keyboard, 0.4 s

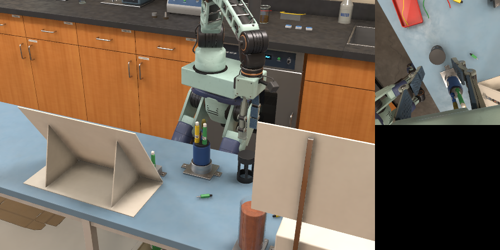R 187 697 1271, 0 100 0, -52 0 -85, 71. Camera 1691, 0 48 88, 100 1 0

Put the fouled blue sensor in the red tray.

> a15 r44 w7 e16 x10
